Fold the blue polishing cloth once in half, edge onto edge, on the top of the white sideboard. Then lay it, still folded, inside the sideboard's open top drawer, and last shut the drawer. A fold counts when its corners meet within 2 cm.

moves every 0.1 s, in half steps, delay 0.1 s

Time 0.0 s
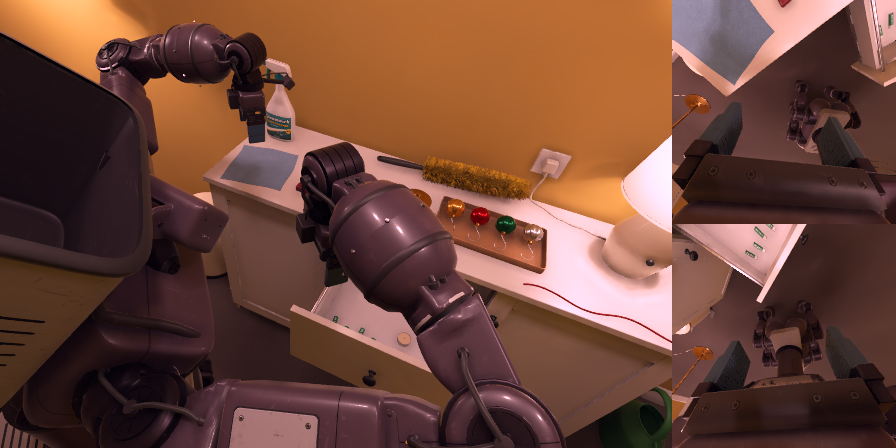C544 R505622352500600500537499407094e547592278 L458624453501600500537500407094e378601479

hold
R497490499e507522512 L496498500501500502500e505512507
R495472498501500497500e512546532 L488500503498496510500e512518512
R493458499e506550539 L485494506498496514500e513506510
R497454497e496542535 L489482505499498512500e511490506
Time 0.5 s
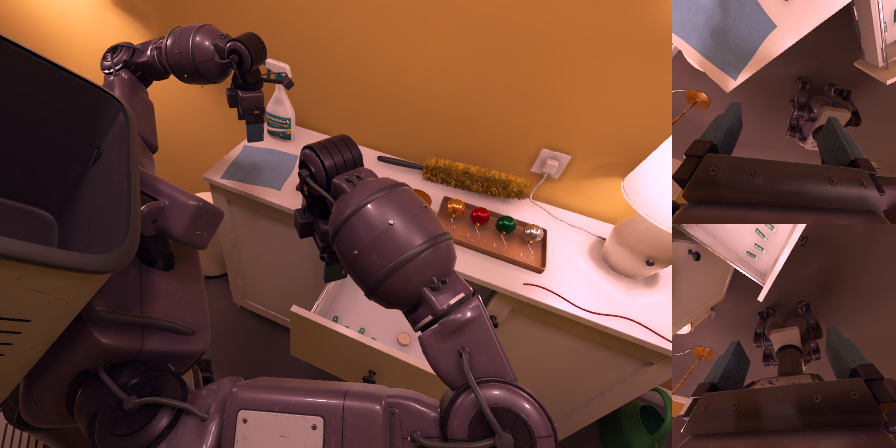C544 R504616352502600500538500407094e549599283 L456623454495600499538501408094e380604480

R502464499e488536527 L498472501e508480503
R507488501499500503500e486528513 L507478501500500500500e510484502
R508508503497500503500e493522503 L516472497501504488500e518504505
R505510502 L517468495502504486500e516512506
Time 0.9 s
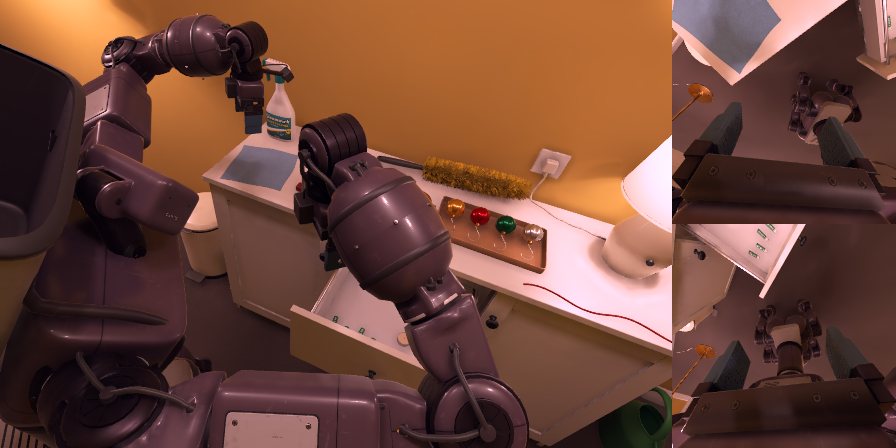C544 R505612352500600499538500407094e546605286 L457616454498600500537500407094e382601481

R503502501 L509478496500502491500e511510504
hold
hold
L489534525502478499491
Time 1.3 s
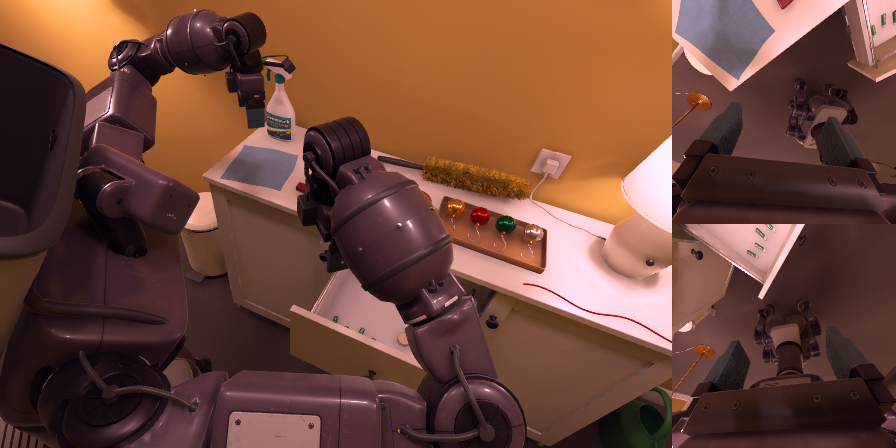C544 R505611352500600499538499407094e546605287 L458614453501600499537499407094e383602482

L481570552502456499482
L474586564500448500500e446560491
L475582561500448500472e443538484
L474578560501448502500e440518483
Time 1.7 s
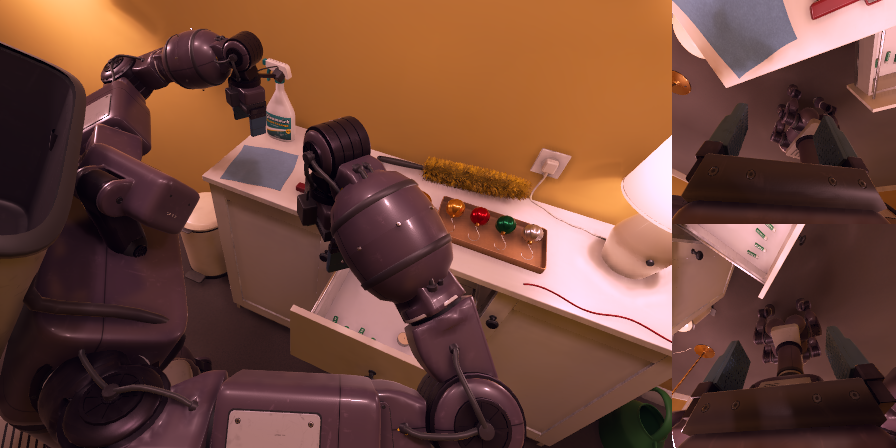C544 R505612352500600500538499407094e546605287 L453631466501600500567499426067e372613480

L476582563503448501490e449518483
L476582563502448499500e458522484
L475580561502448499491
L475580561502448499500
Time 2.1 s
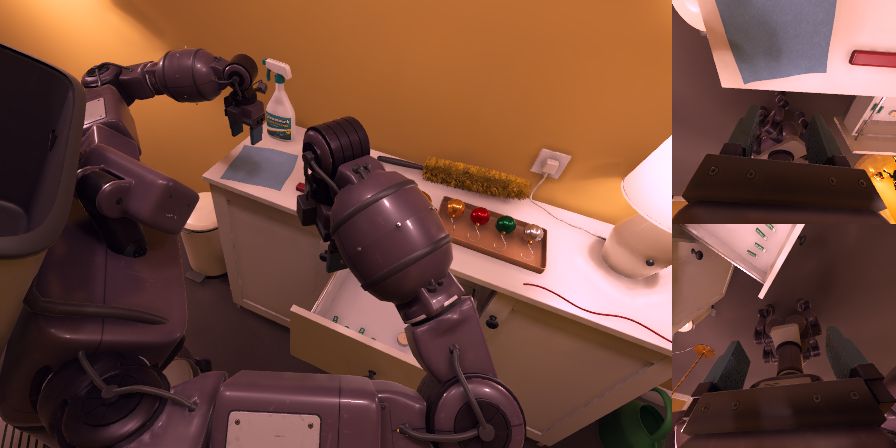C544 R505612352500600499538499407094e547606287 L448649479500600500591500458048e362618477

L478576558502452499500
L485548535500470500500
hold
L500498500
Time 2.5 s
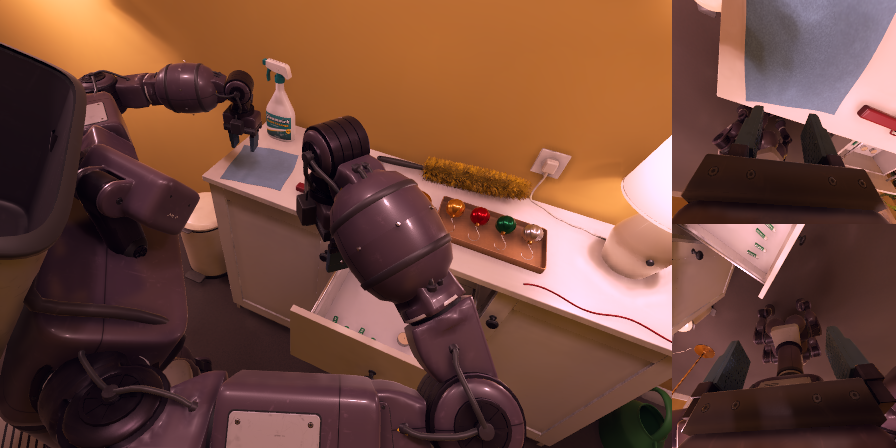C544 R505612352500600499538499407094e547606287 L445659487500600500598500480048e359621475

hold
L502504504500500500495
L499528518
L496554535500500500490
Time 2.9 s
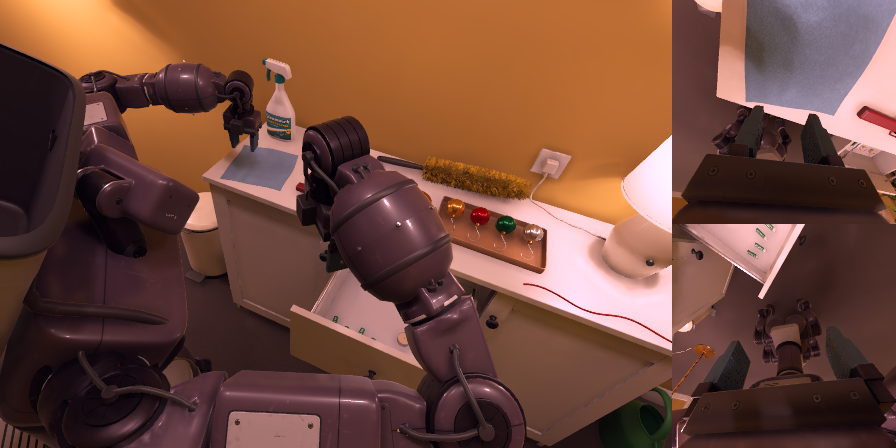C544 R505612352500600500538499407094e547605287 L444663490500600500598500480048e359621475

L493566544
L493566544500500500486
L494562540
L495558533
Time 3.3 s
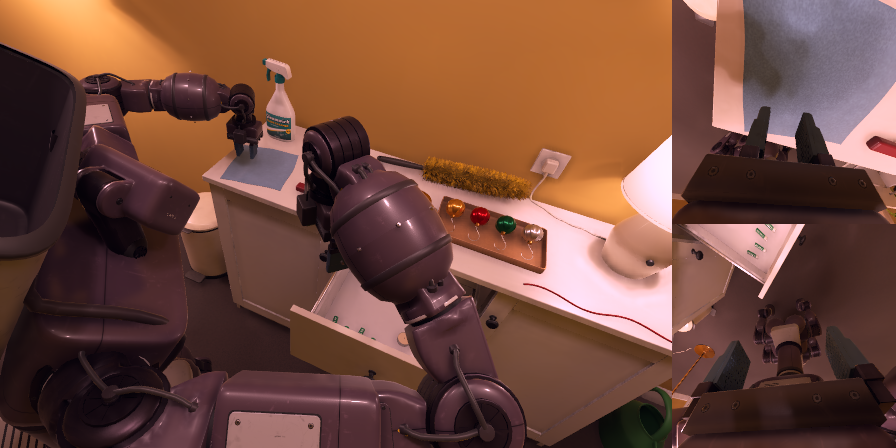C544 R505612352500600500538499407094e547605287 L443678499500600500598500480034e360623475

L496548521
L499536507
L500528500
L500522500
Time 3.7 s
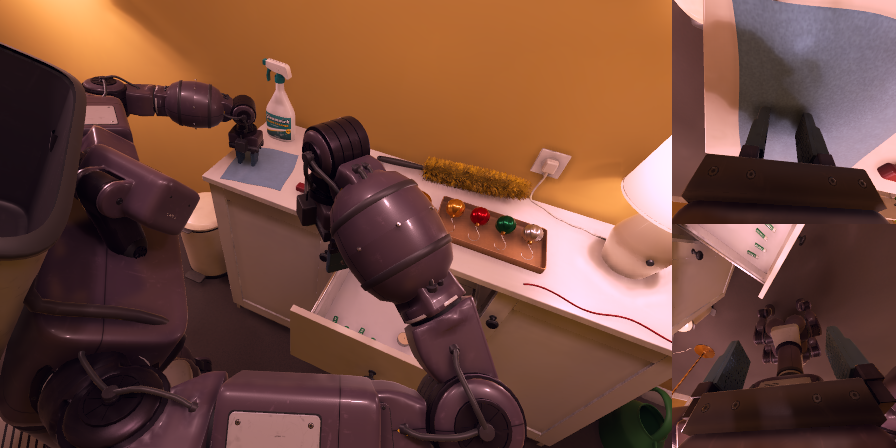C544 R505612352500600499538499407094e547605287 L443685501500600500598500480034e361624476

L500514500
hold
L498512501501500502500
hold
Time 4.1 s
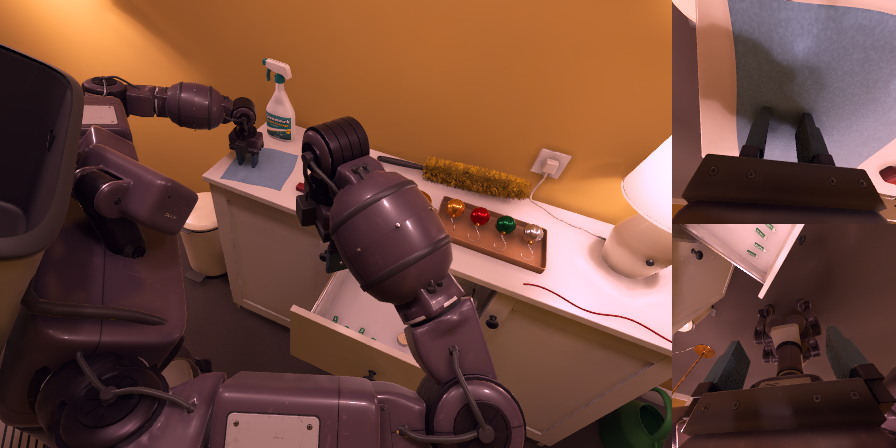C544 R505612352500600499538499407094e547606287 L443685501501600501598500480034e361624476

L496512502
L488508507501504502500
L477506512501510502500
L469506518501512502500
L463506521499514503500
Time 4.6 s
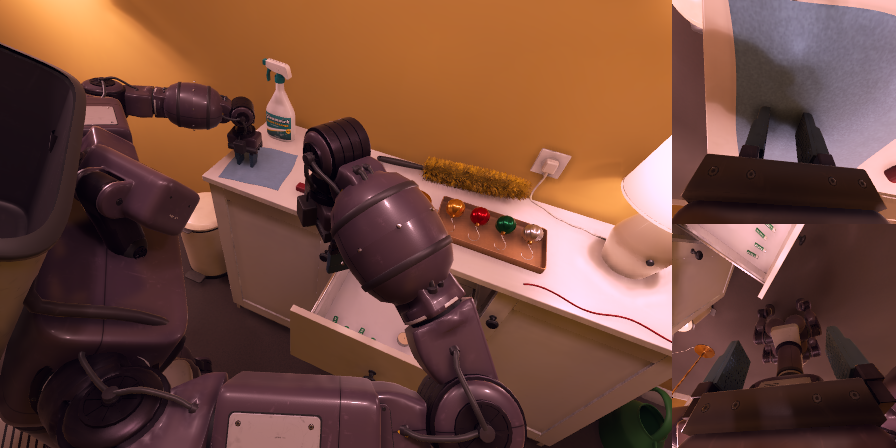C544 R505612352500600499538499407094e547606287 L440685502501600500597499475034e358625474

L462506523499516503500
L464506522501516502500
L467506519501512502500
L472502515501510502500
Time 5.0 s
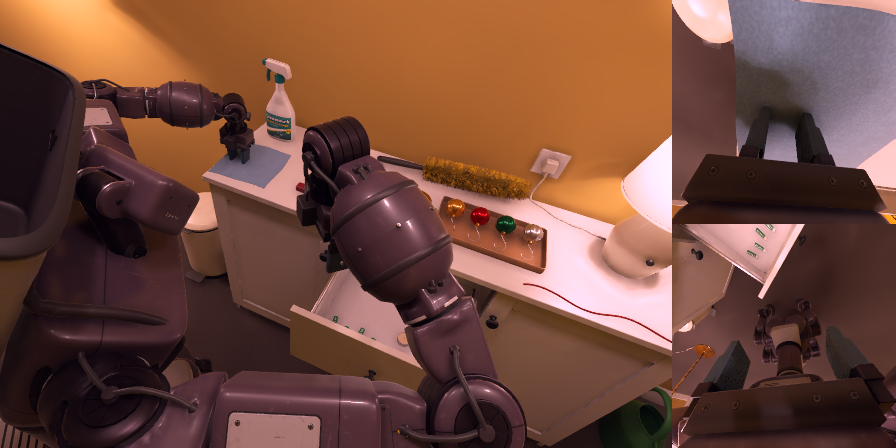C544 R505612352500600500538499407094e547606287 L433685507501600500593500464034e354626472

L481486513499506498500
L488468512496502491508
L481456521488500473500
L469456533479500452515
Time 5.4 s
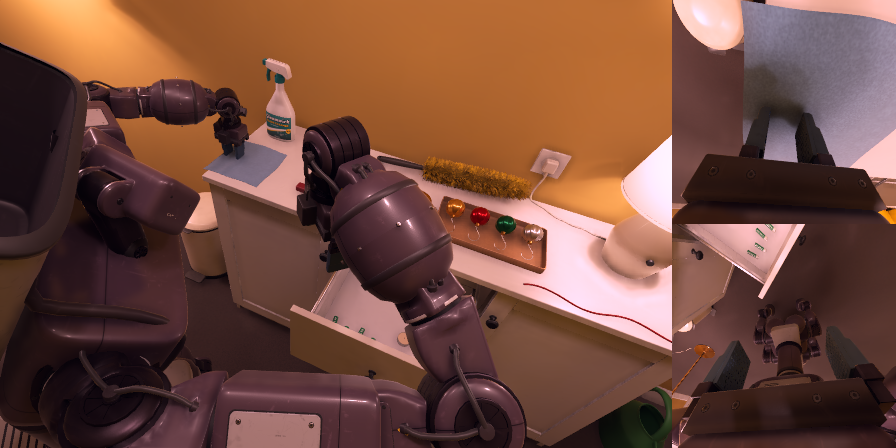C544 R505612352500600499538499407094e547605287 L429680510506600498592493461034e349629469

L461468539473500440500
L460480537472500436519
L460500529471500434500
L461516520472500436503
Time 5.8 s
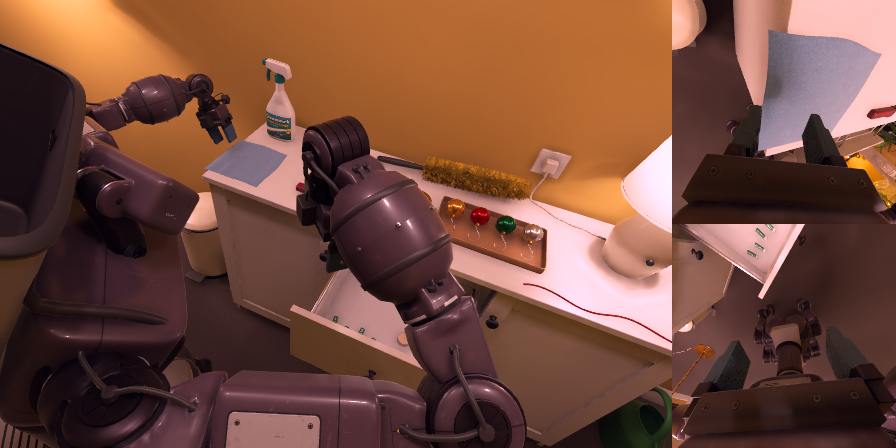C544 R505612352500600500538499407094e547605287 L421674518548585480578448467053e342645460

L467522515475500443500
L474518511480498454500
L478514510482498460500e538580483
L485510506488500473500e543572488
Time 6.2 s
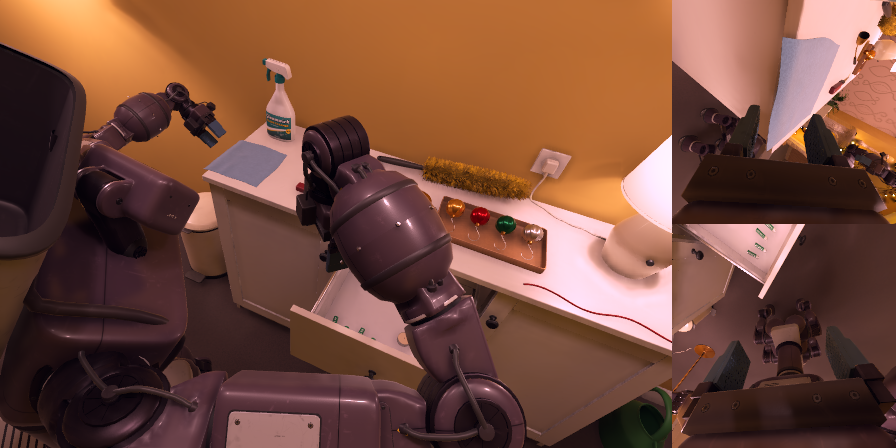C544 R505612352500600500538499407094e547605287 L414677521577555468551417479056e347662455

L495508502e524534494
hold
hold
L518514492
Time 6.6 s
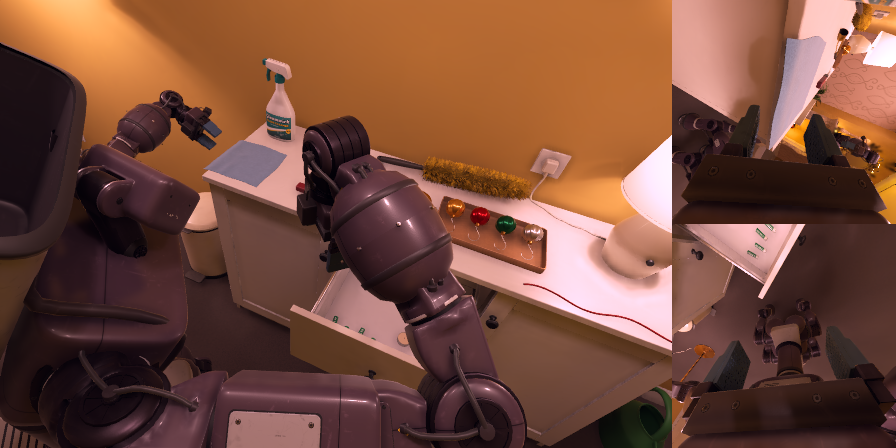C544 R505611352501600500538499407094e546605287 L412678521582547466543412482056e350666454

L535524485500500500497
L540526482
L537522484
L531518486
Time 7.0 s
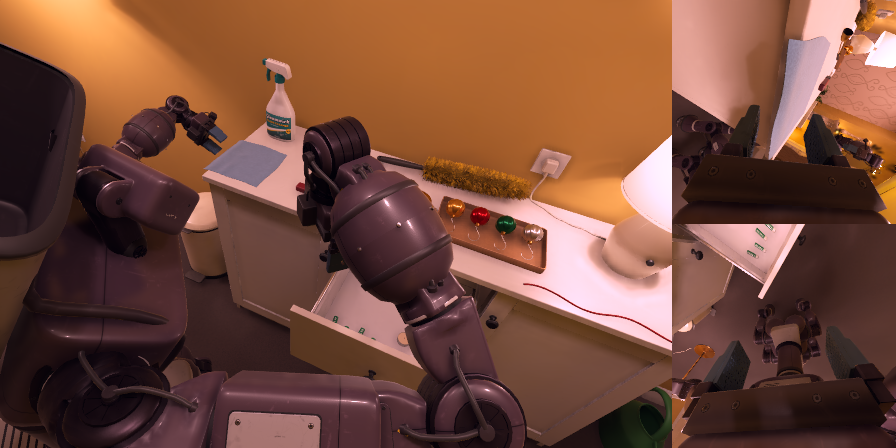C544 R505611352500600499538499407094e546605287 L420683518582547466543412482053e352671453

L527514488501500502460
L516506493500500500460
L505502498500500500461
hold
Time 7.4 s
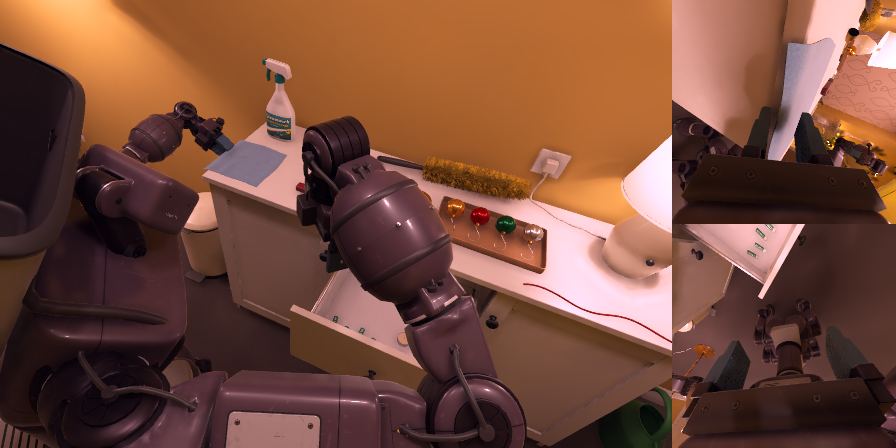C544 R505612352500600499538499407094e546605287 L424685516582547466543412482017e353672452

hold
hold
L500502500502500504500
L505490498511500524500
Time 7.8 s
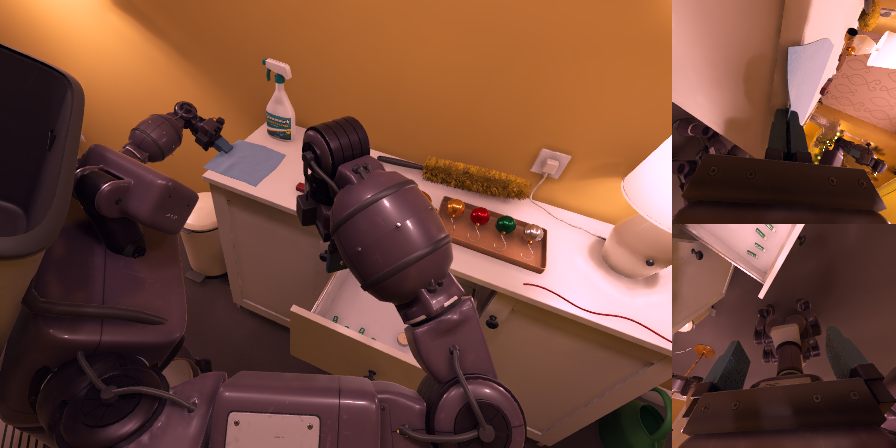C544 R505612352500600499538499407094e546605287 L424685516581548466544412481002e353672452

L511476495518500547500
L515472494523502558500
L515474494525500557500
L516478493524500555500e495424537
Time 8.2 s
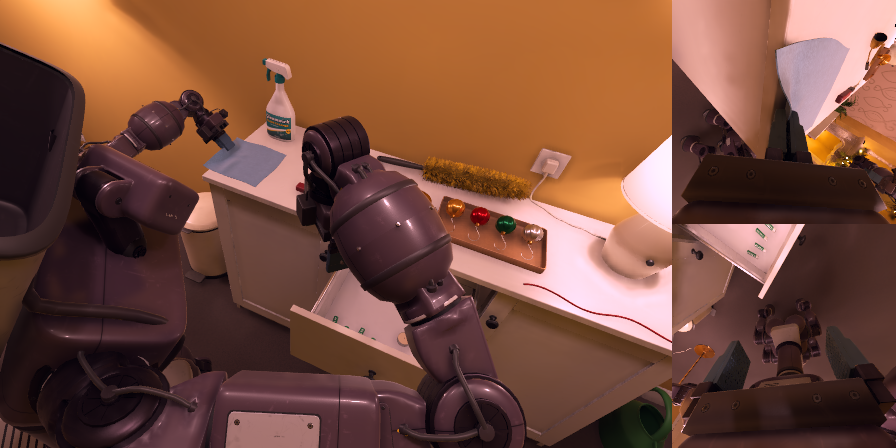C544 R505611352500600499538499407094e546605287 L427680515560575474570434471002e348657459

L518480492524500555500e508420542
L526482491525500557500e520418546
L534482487525500557500
L542486481522500554500
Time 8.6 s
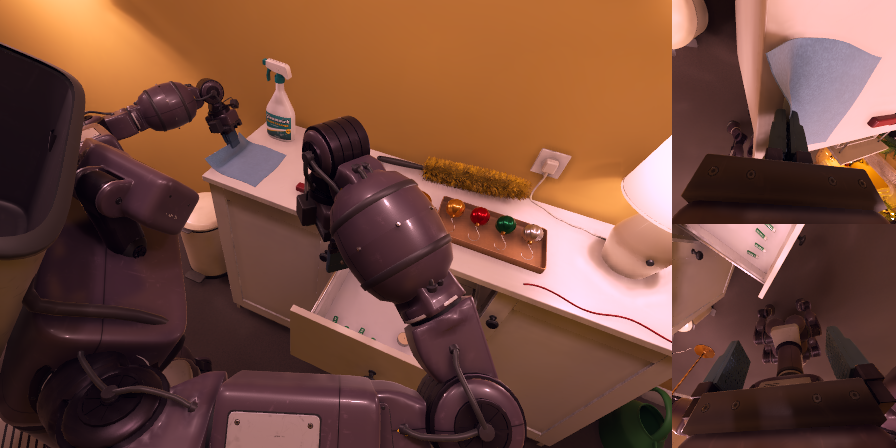C544 R505611352500600499538499407094e546605287 L432676513524597490589475463002e352639469

L549490478519500548500
L554496478516502537500
L558502477511502526500
L559504476509500520500
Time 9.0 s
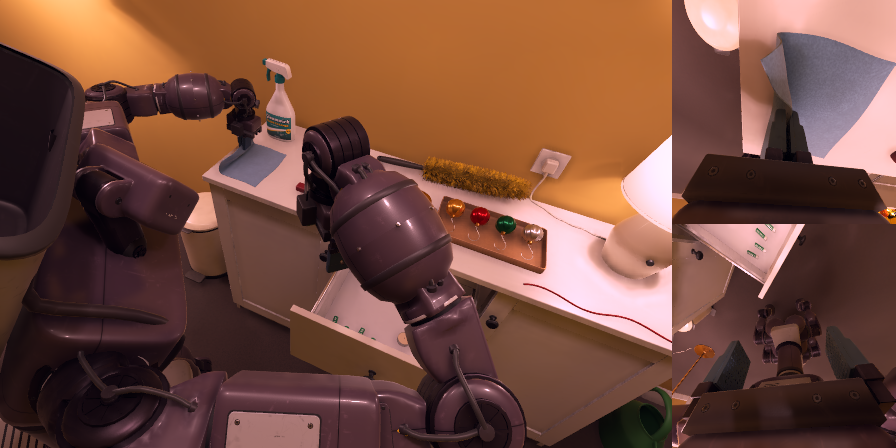C544 R505612352500600499538499407094e546605287 L444675508489599504591512461002e367624478

L555504476508500518500
L533502485505500511500
hold
hold
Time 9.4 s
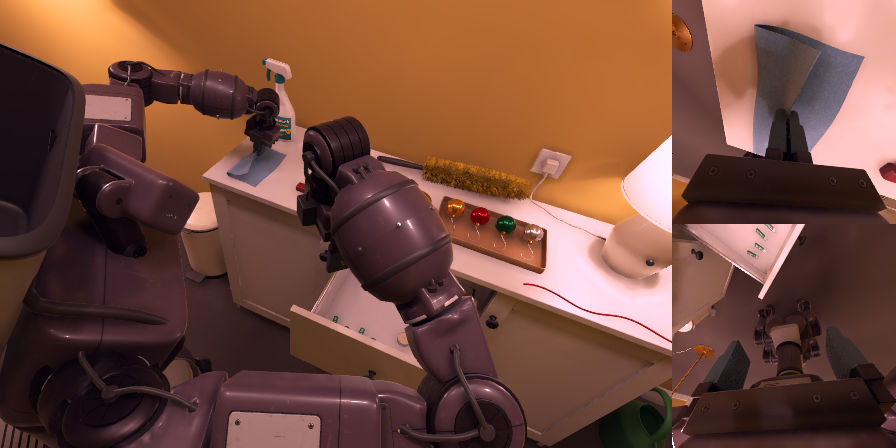C544 R505612352500600499538499407094e546605287 L452676505480598508590521462002e378615482

R500500500
hold
hold
hold
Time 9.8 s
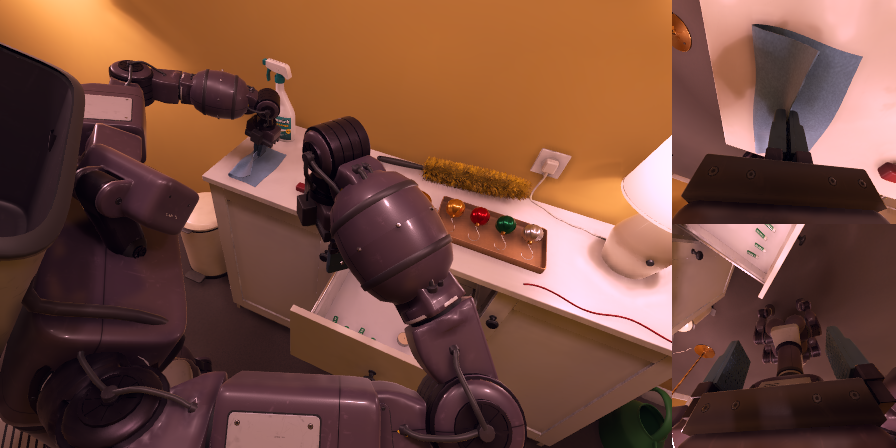C544 R505612352500600499538499407094e546605287 L452676505481598508590521462002e377615482

L500500500501500502500
hold
L500500500
hold
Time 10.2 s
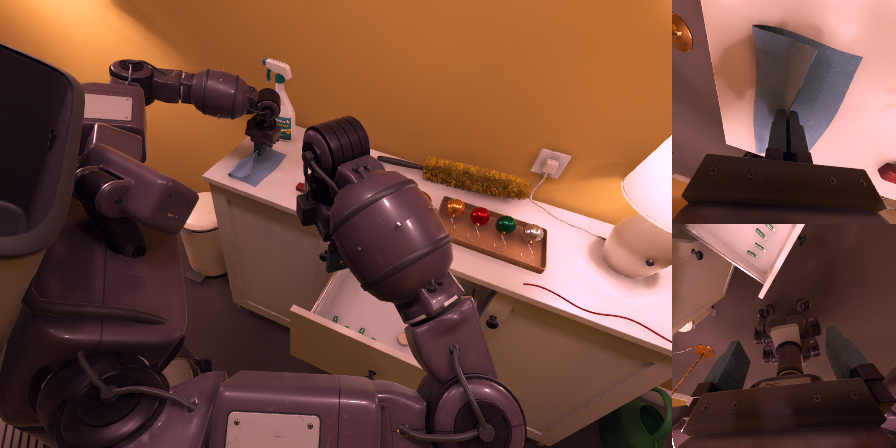C544 R505612352500600499538499407094e546605287 L452676505480598508590522462002e378614482

hold
hold
hold
hold
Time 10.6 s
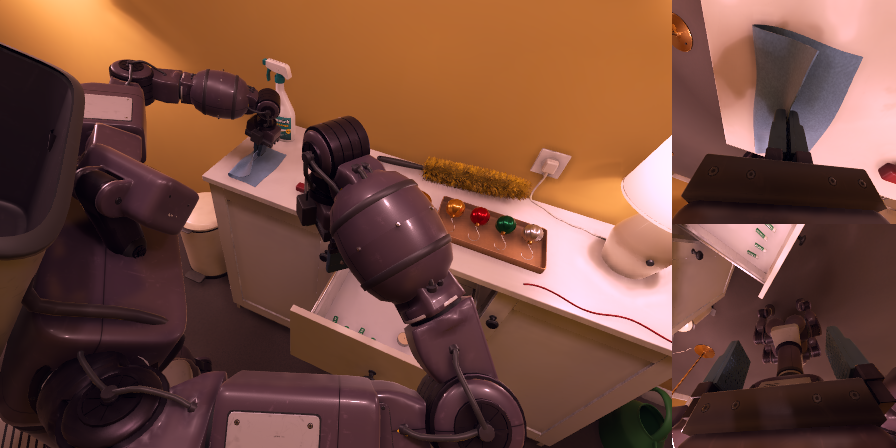C544 R505612352500600499538499407094e546605287 L452676505480598508590522462002e378614482

hold
L513510494
L526520489
L530522489
L527520488
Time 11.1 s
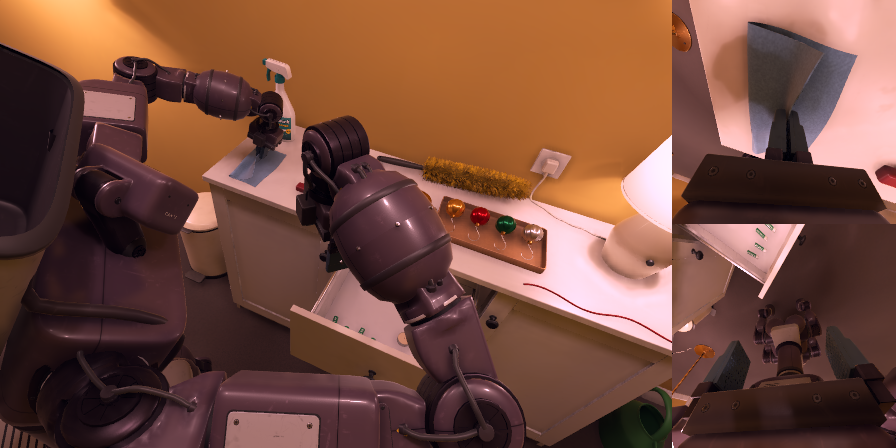C544 R505612352500600499538499407094e546605287 L455679503480598508590522462002e384610483

L522520490
L520518491499500498520e516512502
L511512495e509510500
Le504500500
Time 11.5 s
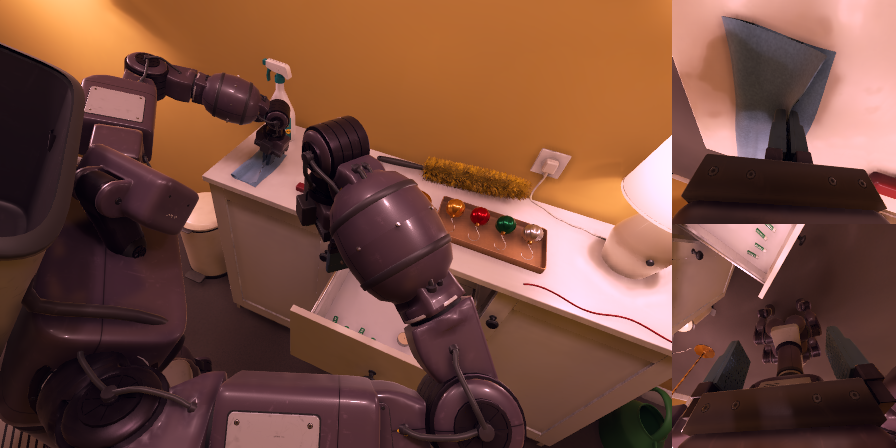C544 R505612352500600499538499407094e547606287 L460683501480598508590521462002e388611484

L500500500
hold
hold
L500500500500500500508
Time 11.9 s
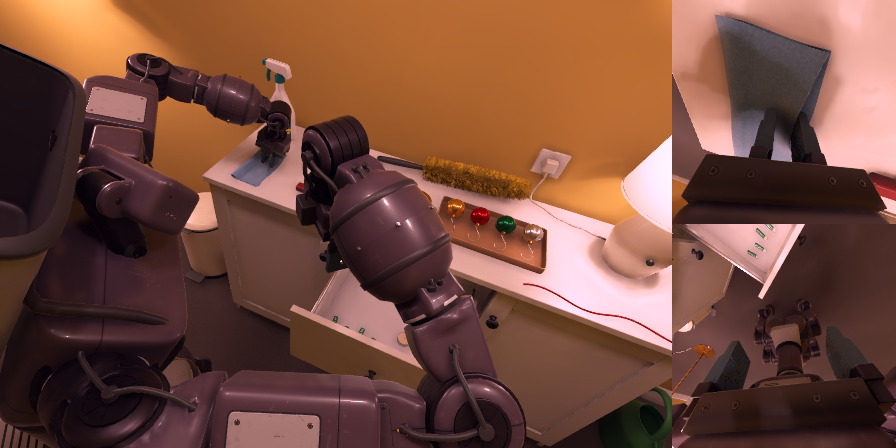C544 R505612352500600499538499407094e547606287 L460683501480598508590521462022e388611484

L502496499
L505492498500500500504
L511484495
L513476494
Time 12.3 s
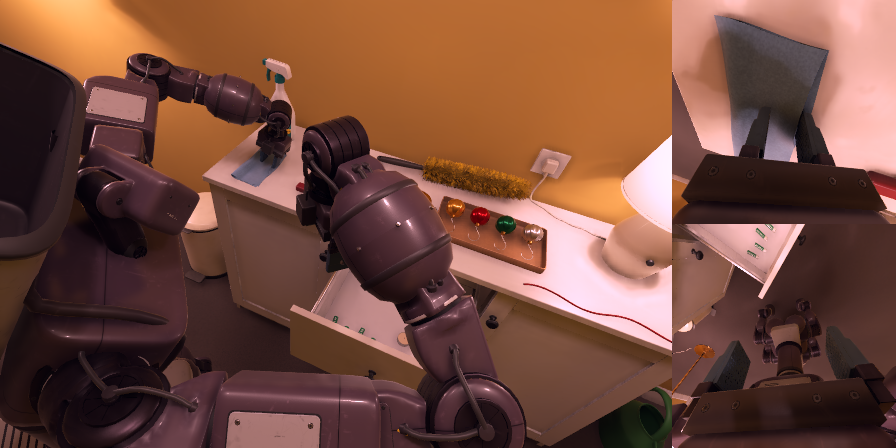C544 R505612352500600499538499407094e547606287 L461681501480598508590521462034e388611484

L507462497500502500500
L499454498499506498507e494466492
Re498498496 L492464497497516497500e476498495
Re500500500 L483480497494524496500e460540498
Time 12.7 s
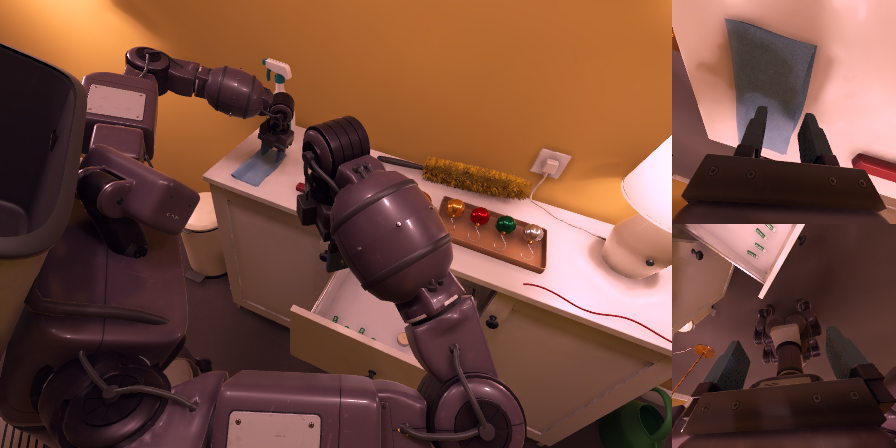C544 R505611352500600500538500407094e546605287 L462672500482598508588520457041e387607483

L480490500494528496500
L478486501493532494507
L467480495491546491500
L456480495488562488508
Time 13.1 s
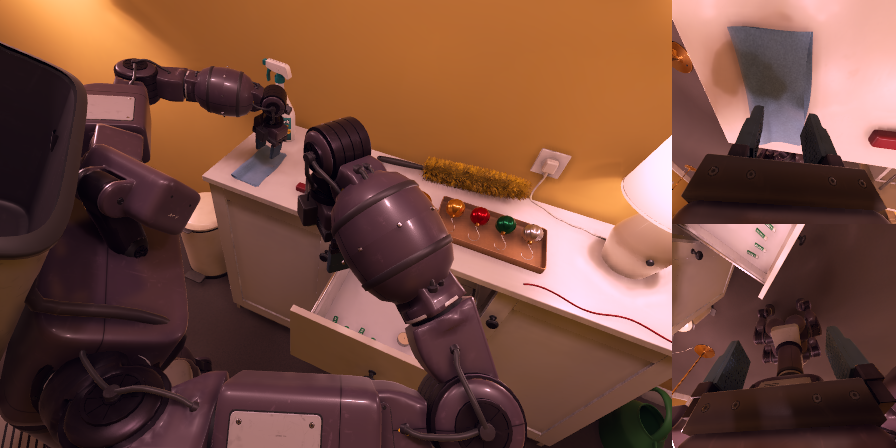C544 R505612352500600499538499407094e547605287 L458669499488599507577514438048e376618481

L452482495485570487500
L456482495486568489500
L472488497490542493500
hold
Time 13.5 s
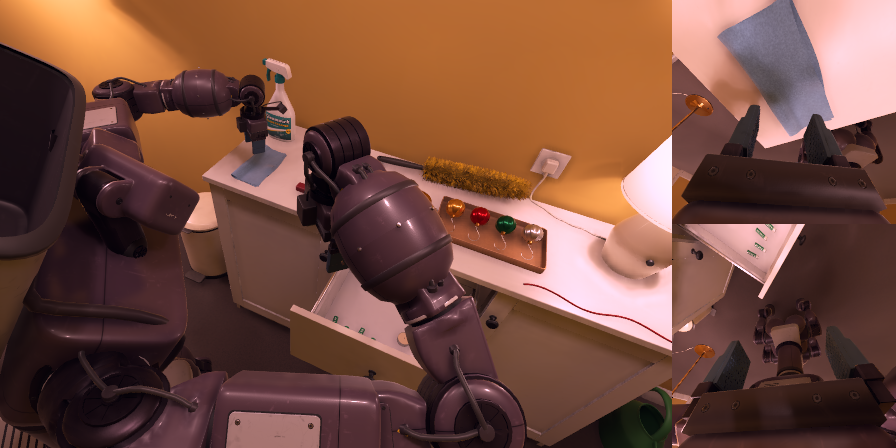C544 R505612352500600499538499407094e547605287 L448665498500600501540501408056e364628477

hold
L502502499500500500500
L503504501500500500487
L517528508
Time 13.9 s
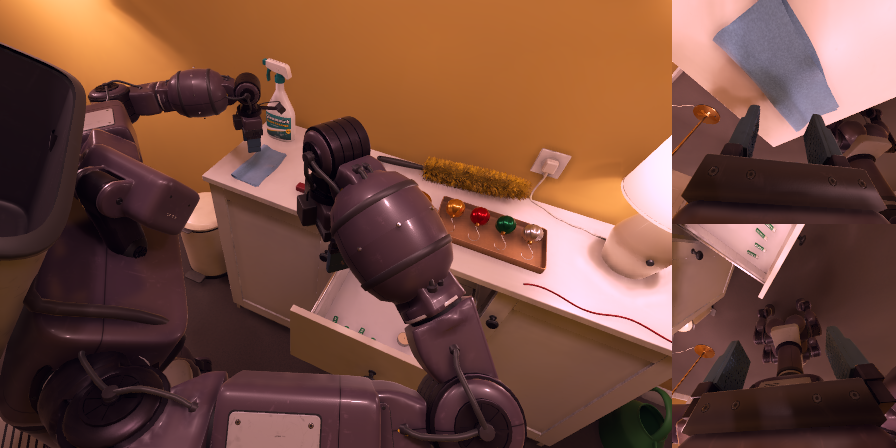C544 R505612352500600499538499407094e546605287 L448666498500600500538500407056e364628477

L534554513500498500478
L540564515
L532558514500498500495
L519548509
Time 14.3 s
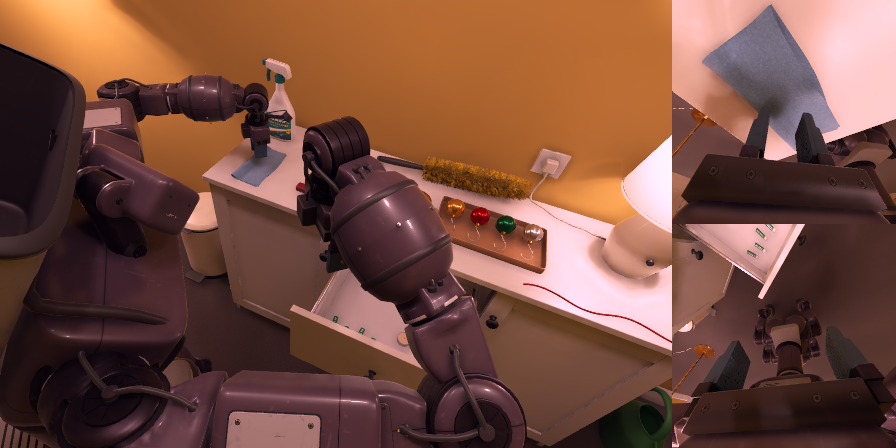C544 R505612352500600499538499407094e547605287 L455678501500600500539500408032e371626480

L508538503
L502530499
L500524500502496499500
L495514502502484499500
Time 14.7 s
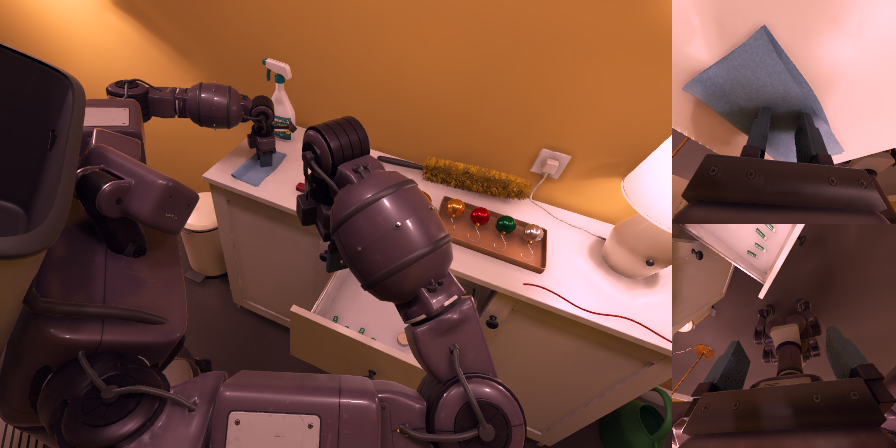C544 R505612352500600499538499407094e546605287 L456684502500600500539500408032e373628480

L488506507500472500500
L483506510500462500500e484514494
L479506512500454500500e483520492
L474506511501446502500
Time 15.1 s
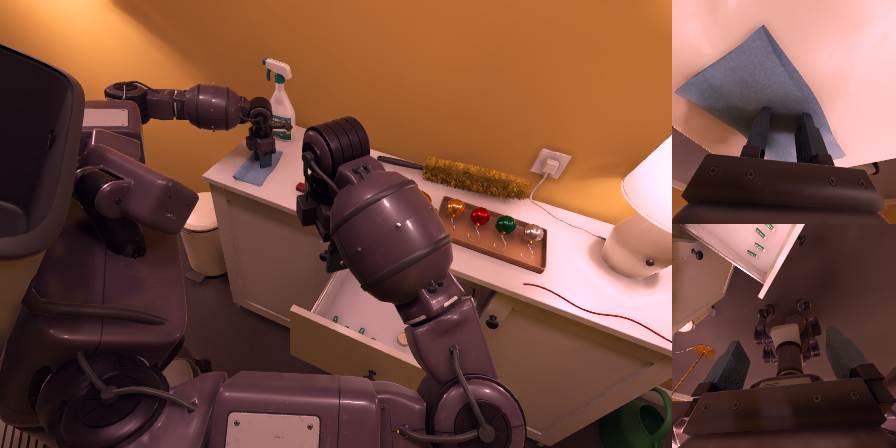C544 R505612352500600499538499407094e547606287 L453685503501600500563499422033e370630479

L471506513501442502500
L470506511501438502500
L470506511501436502500
L469506509501434502500
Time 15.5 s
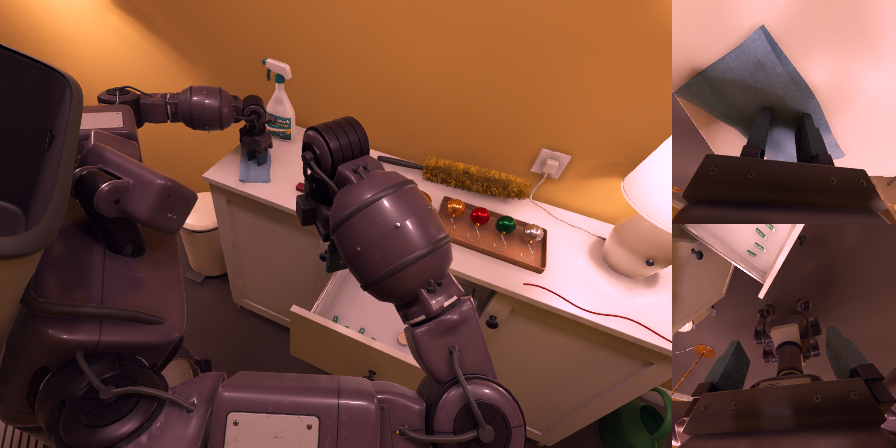C544 R505612352500600499538499407094e546605287 L448685506501600500590500457032e365633477

L466506508501434502500
L468506507501436502500
L470506507501440502500e482518488
L474506505499444503500e482518488
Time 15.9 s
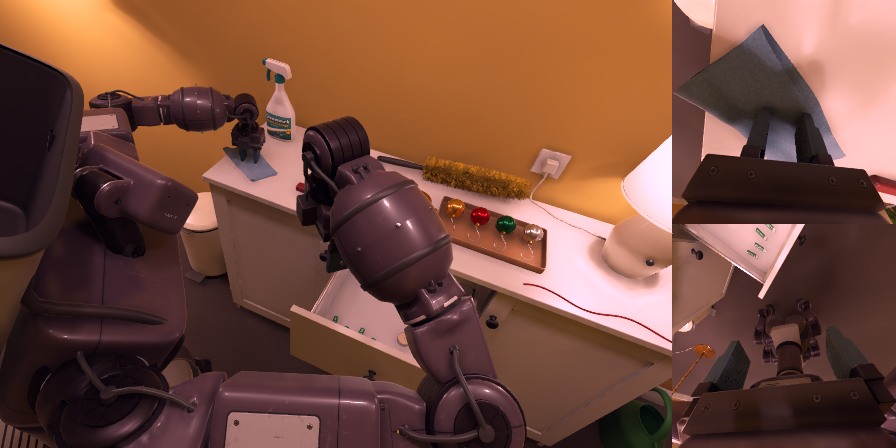C544 R505612352500600500538499407094e546605287 L442685507501600501600499497032e361636474

L475506502499448503500e484516489
L479506503501456502500
L483504501501466502500
L487488501498482501500
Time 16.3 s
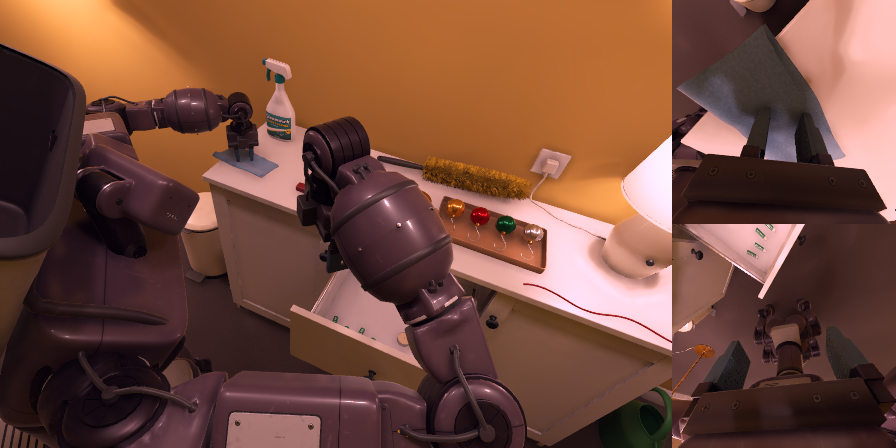C544 R505612352500600500538499407094e547605287 L438685508500600501595499532032e358638472

L490472502498500496504
L480468504500524485500
L468472507498542477509
L461478511498552470500
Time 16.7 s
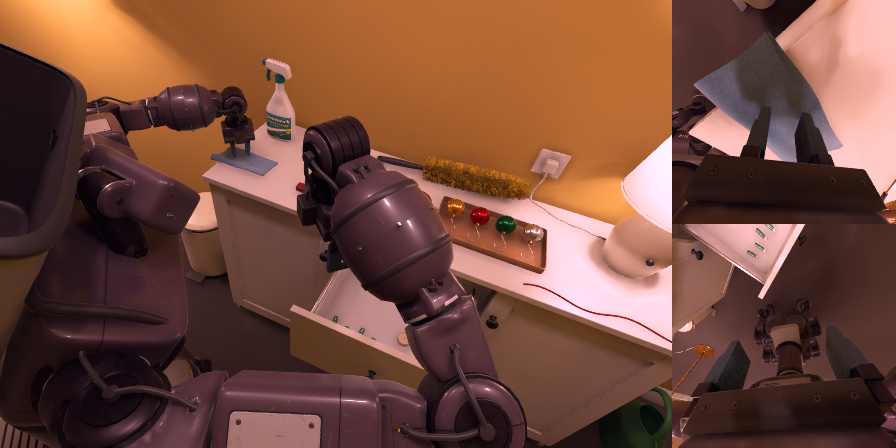C544 R505612352500600499538499407094e547605287 L434679508508600500597492525032e352640468

L460482513498556466509
L456482513500556465500e463536462
L456482515499556463504e475536467
L458490514495548459500e484546468
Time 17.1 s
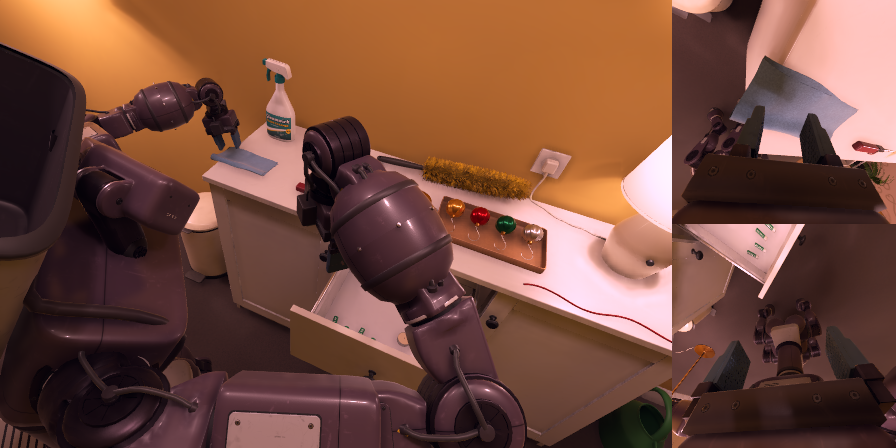C544 R505611352500600500538499407094e546605287 L424674511534593489591464480049e344647460

L460500513491534454503
L463510514484518448500
L463518514478506440504
L464524514472502438500
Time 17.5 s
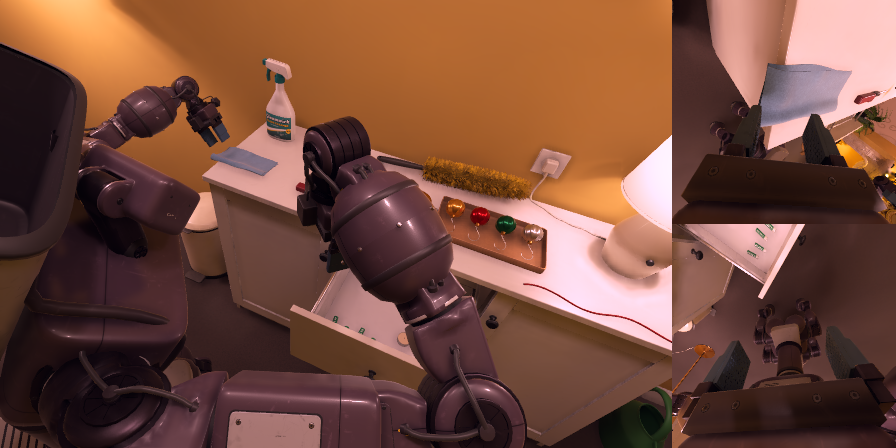C544 R505611352500600500538499407094e547605287 L416675514560576475570435471057e343660453

L467524515475500443500
L480514509485500465500
hold
hold
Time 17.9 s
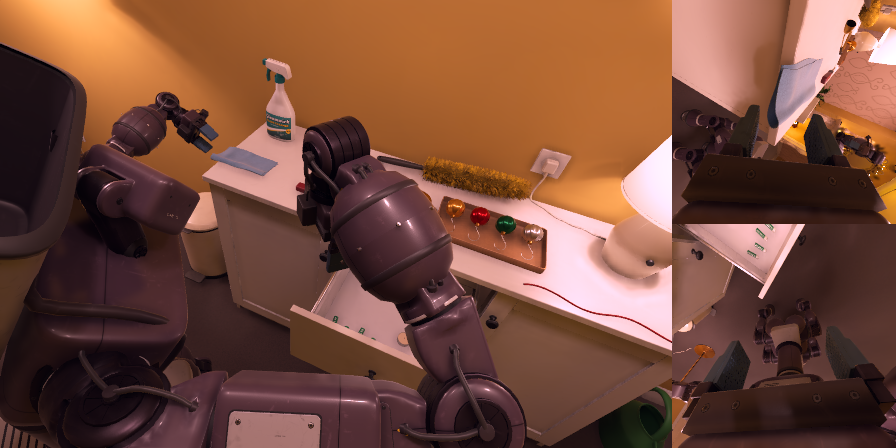C544 R505611352500600500538499407094e547605287 L410678516581547465543412481056e347669450

hold
L519514498
L537524495500498500497
L542526492
